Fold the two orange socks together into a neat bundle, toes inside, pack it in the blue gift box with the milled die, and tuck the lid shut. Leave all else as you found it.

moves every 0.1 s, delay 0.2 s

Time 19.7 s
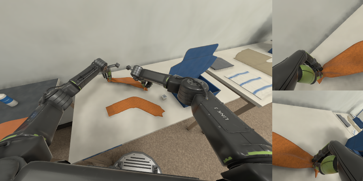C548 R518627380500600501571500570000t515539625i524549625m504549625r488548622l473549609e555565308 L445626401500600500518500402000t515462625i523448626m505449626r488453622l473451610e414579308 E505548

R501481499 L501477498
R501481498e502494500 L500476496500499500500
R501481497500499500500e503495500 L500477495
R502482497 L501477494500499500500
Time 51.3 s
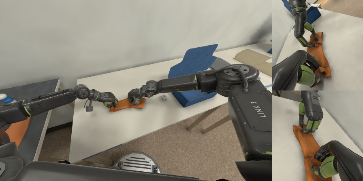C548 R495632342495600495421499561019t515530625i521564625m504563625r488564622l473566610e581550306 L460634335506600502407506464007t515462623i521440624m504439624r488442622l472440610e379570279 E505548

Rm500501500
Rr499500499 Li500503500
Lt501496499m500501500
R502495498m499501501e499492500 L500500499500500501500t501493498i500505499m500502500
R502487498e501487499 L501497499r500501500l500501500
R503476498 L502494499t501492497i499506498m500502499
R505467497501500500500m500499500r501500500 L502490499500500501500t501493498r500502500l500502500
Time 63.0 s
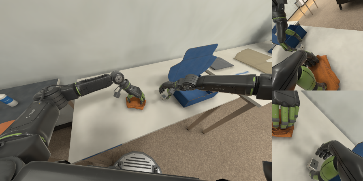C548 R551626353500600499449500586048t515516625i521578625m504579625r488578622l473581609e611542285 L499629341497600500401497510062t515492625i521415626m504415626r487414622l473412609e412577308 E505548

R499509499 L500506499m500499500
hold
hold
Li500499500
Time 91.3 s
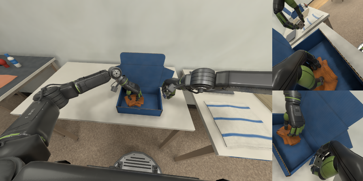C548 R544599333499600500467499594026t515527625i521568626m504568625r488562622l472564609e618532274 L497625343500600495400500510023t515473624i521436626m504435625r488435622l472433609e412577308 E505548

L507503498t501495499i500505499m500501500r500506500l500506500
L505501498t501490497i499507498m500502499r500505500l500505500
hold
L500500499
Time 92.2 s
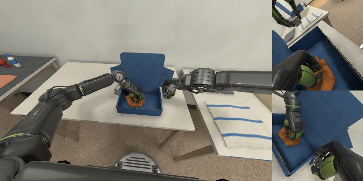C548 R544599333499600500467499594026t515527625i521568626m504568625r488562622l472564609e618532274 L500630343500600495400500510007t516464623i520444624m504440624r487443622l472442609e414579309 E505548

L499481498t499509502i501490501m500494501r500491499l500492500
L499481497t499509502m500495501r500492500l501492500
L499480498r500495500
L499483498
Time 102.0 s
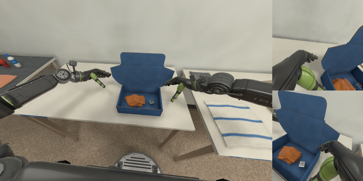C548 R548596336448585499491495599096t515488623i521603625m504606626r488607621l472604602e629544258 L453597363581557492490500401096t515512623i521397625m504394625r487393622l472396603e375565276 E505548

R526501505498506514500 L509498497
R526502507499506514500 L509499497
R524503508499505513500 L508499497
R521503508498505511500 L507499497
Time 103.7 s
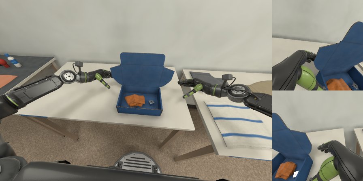C548 R569598342419557508510500600096t515488623i521604625m504606626r488607621l472604602e632553245 L460597361581558492490500401096t515512623i521394624m504394625r487393622l472396603e376565277 E505548

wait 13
L500500496500499500500
L501500493
L500500489
L499500485
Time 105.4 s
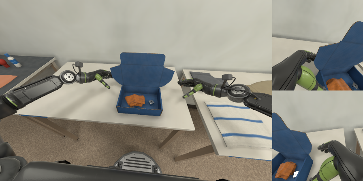C548 R568598342419558508510500600096t515488623i521604625m504606626r488607621l472604602e632553245 L460597360581558492491500400096t515512623i521394624m504394625r487393622l472396603e376565277 E505548

L500499484
L501498484
L503499485
L504499486
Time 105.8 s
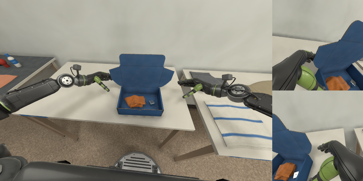C548 R568598342419558508510500600096t515488623i521604625m504606626r488607621l472604602e632553246 L460597354581558493491500400096t515512623i521394624m504394625r487393622l472396603e374564273 E505548

L505499489i500501500
L503499492
L502499495i500502500
Li499504501
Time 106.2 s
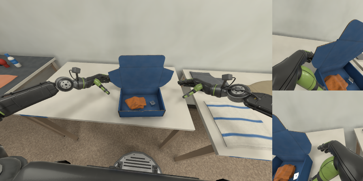C548 R569598342419558508510500600096t515488623i521604625m504606626r488607621l472604602e632553246 L462597350581558493491500400096t515512623i521394624m504394625r487393622l472396603e372562270 E505548

Li499504502
Li500505502
Li500506502
Li500505501
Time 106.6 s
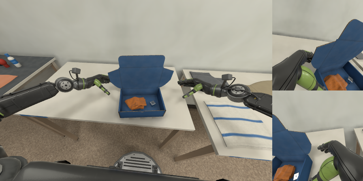C548 R568598342419558508510500600096t515488623i521604625m504606626r488607621l472604602e632553246 L462597349581558492491500400096t515512623i520397625m504394625r487393622l472396603e372562270 E505548

Li500503501
Li500502500
hold
hold
hold
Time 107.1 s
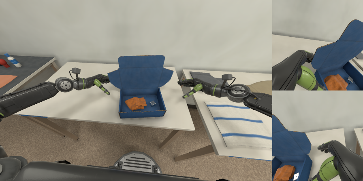C548 R568598342419558508510500600096t515488623i521604625m504606626r488607621l472604602e632553246 L462597349581558492491500400096t515512623i520403626m504394625r487393622l472396603e372562270 E505548

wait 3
Li500501501
hold
Li500495499
Li501493498
Li501492498
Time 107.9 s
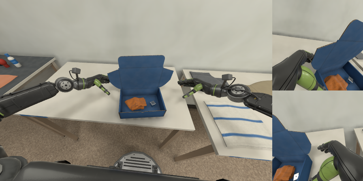C548 R569598342419558508510500600096t515488623i521604625m504606626r488607621l472604602e632553246 L462597349581558492491500400096t515512623i520403627m504394625r487393622l472396603e372562270 E505548

hold
Li500498499
hold
hold
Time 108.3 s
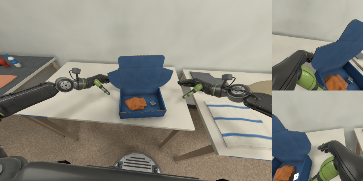C548 R568598342419558508510500600096t515488623i521604625m504606626r488607621l472604602e632553246 L462597349581558492491500400096t515512623i521395624m504394625r487393622l472396603e372562270 E505548

Li500499500
hold
hold
hold
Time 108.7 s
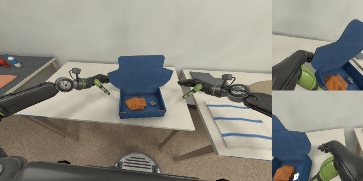C548 R568598342419558508510500600096t515488623i521604625m504606626r488607621l472604602e632553246 L462597349581558492491500400096t515512623i521394624m504394625r487393622l472396603e372562270 E505548

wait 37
R501496503t500506502i500497501m500497500r500496500l500498501 L500497501500498500500
R502492508500501500500t500517502i500488501m500488500r500487500l500492505 L501495502500496500500
R502489514500501499500i500489500r500487500 L501493504500495501500
R501489518500502498500i500491499m500489499r500488500 L501492506500494502500
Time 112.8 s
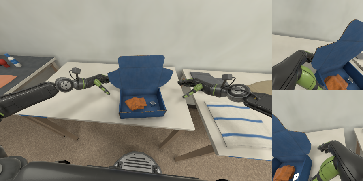C548 R569597343419558508510500600096t515489623i521603625m504606626r488606621l472604602e632553246 L462597349581558493492500400096t515512623i521394624m504394625r487393622l472396603e372562270 E505548

R499487520t500506499i500493499m500489499r500494500l501494503 L501491507500493502500
R499486520500502499500t500503500i500498500m500497500r500495500l501493503 L501492506500493502500e501496504
R496486520500503498500t500502499i500496500m499496500r500496500l500493502 L501492506500493502500e502497505
R491487518500503498500t500507500i500495500l500496501 L501492506500492501500e502498505
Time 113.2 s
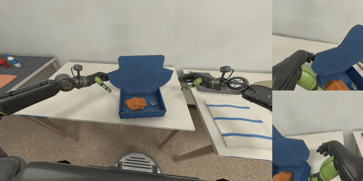C548 R569593351420559510512500599069t515506625i521589625m505590625r488590621l472595607e631552252 L463594352580559500500500400096t515512623i521394624m504394625r487393622l472396603e372561271 E505548

R486489516500503498500t501517499i500490500m500495500 L501493506500492501500e503501506
R482492513500503498500t500504500i500498500m500498500 L501492506500493502500
R478494510500503498500t500494500i500503500 L502492506500493502500
R476497507500503498500e490485518 L502491506500493501500
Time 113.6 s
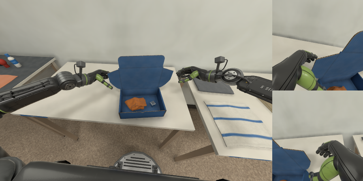C548 R566588359422561512516500599055t515514625i521582625m504586625r488587621l472588609e628548259 L463592356579561509512500401096t515512623i521394624m504394625r487393622l472396603e373560273 E505548

R477498503e490485516 L501493506500493501500
R480498500499502499500e491486513 L501493505500494501500
R484497499e493491510 L501494503500495501500
R488498498500501499500e496496506 L501495502500496501500
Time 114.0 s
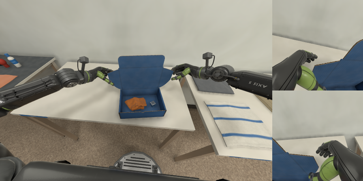C548 R556587363424563515519500598061t515509625i521585625m504585625r488587621l472588609e625541266 L464589359576563517522500402096t515512623i521394624m504394625r487393622l472396603e375561276 E505548

R494499498 L501496501
hold
hold
hold
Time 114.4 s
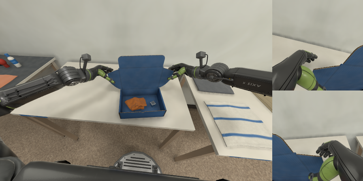C548 R551587363425564516521500598062t515509625i521585625m504585625r488587621l472588609e623538269 L464587361574564521528500404096t515512623i521394624m504394625r487393622l472396603e376561278 E505548

Rt500505500i500495500m500495500r500495500l500495500 Lt500495501i500505501m500505500r500505500l500504502
hold
Ri500495500m500495500r500495500l500495500 Lt500493501i500507501m500505500r500505500l500504502
Rt500504500i500495500m500495500r500495500l500495500 Lt500493500i500506500m500505500r500505500l500505502
Rt500504500i500495500m500495500r500495500l500495500 Lt500494500i500505500m500505500r500505500l500505502
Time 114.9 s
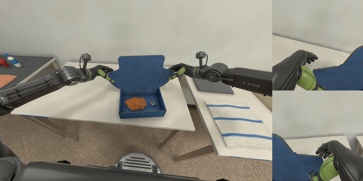C548 R551587363425564516521500598054t515512625i521581625m504581625r488582621l473583609e623538269 L464587361574564521527500404094t515508624i521399625m504398625r487398622l473402606e376561278 E505548

Ri500495500m500495500r500495500l500495500 Lt500495500i500504500m500505500r500505500l500506502
Rt500504500i500495500m500495500r500495500l500495500 Lt500494500i500505500m500505500r500505500l499506501
Rt499504500i500495500m500495500r500495500l500495500 Lt500494500i500505500m500505500r500505500l499503500
Rt499504500i500495500m500495500r500495500l500495500 Lt500494500i500504500m500505500r500505500l499500499
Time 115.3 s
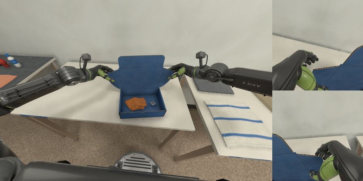C548 R551587363425564516521500598044t516516625i521575625m504575625r488576621l472577609e623538269 L464587361574564521527500404080t515500624i521406625m504404625r487404622l473413610e376561278 E505548

Rt500505500i500495500m500495500r500495500l500495500 Lt500494500i500505500m500505500r500505500l499497498
Rt500505500i500495500m500495500r500495500l500495500 Lt500495500i500505500m500505500r500505500l499497498
Rt500505500i500495500m500495500r500495500l500495500 Lt500495500i500505500m500505500r500505500l499497498
Rt500505500i500495500m500495500r500495500l500495500 Lt500495500i500505500m500505500r500505500l499492498
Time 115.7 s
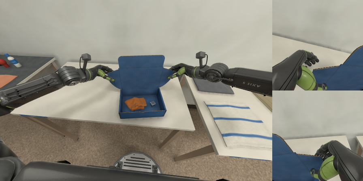C548 R551587363425564516521500598032t515522625i521569625m504568625r488570621l472571609e623538269 L464587361574564521527500404066t515492624i521413625m504411625r487411622l473417611e376561278 E505548

Rt500505500i500495500m500495500r500495500l500495500 Lt500495500i500505500m500505500r500505500
Rt500506500i500495500m500495500r500495500l500495500 Lt500496500i500505500m500505500r500505500
Rt500506500i500495500m500495500r500495500l500495500 Lt500496500i500505500m500505500r500505500
Rt500505500i500495500m500495500r500495500l500495500 Lt500496500i500505500m500505500r500505500
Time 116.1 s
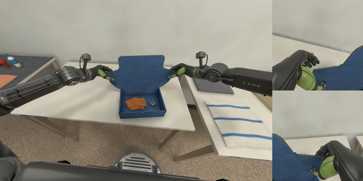C548 R551587363425564516521500598021t515527625i521563625m504563625r488564621l472565609e623538269 L464587361574564521527500404055t515487624i521418625m504416625r488416622l473412610e376561278 E505548

Rt500506500i500494500m500495500r500495500l500494500 Li500505500m500505500r500505500
Rt500506500i500494500m500495500r500499500l500494500 Lt500497500i500505500m500505500r500505500
Rt500506500i500494500m500495500r500501500l501494500 Lt500497500i500505500m500505500r500505500
Rt500506500m500495500 Lt500497500i500505500m500505500r500505500
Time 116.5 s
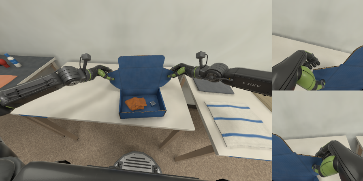C548 R551587363425564516521500598006t515535625i521556626m504556625r488558622l472557609e623538269 L464587361574564521527500404043t515483624i521425625m504423625r488423622l472410609e376561278 E505548

Rt500506498i500497499m500498499r500499500l500496500 Lt500501500i500505500m500505500r500505500
R499499499t501515494i499493496m501496497r500498499 Li500505500m500505500r500505500
Rt503524489i499489494m501493495r500497499 Li500505500m500505500r500505500
Rt503524489i499488494r500497499 Li500505500m500505500r500505500
